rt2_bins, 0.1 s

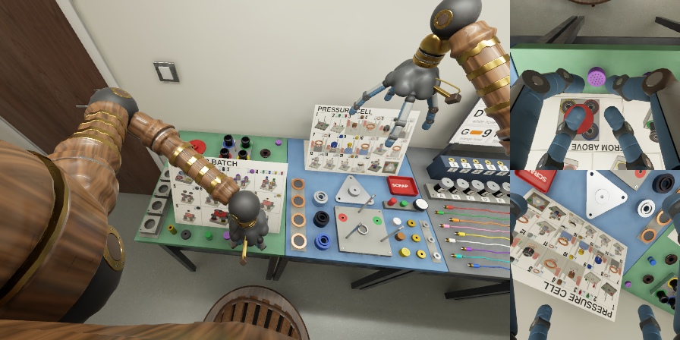R 750 -215 1235, 0 0 -100, 0 100 0, 195, tips 0 -110 179, 109 0 179, 0 109 179, -109 0 179. L 357 124 925, 9 0 -100, -84 53 -8, 42, tips 0 31 179, 31 0 179, 0 -31 179, -31 0 179. Base. Camera 107 22 1719, 54 18 -82, 31 -95 0

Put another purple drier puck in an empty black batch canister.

0 128 128 128 128 128 128 0 128 128 128 128 128 128 128 128 128 128 128 128 128 128 127 129 128 128 200 128 128 128 128 128 128 128 128 128 128 128 128 128 128 128
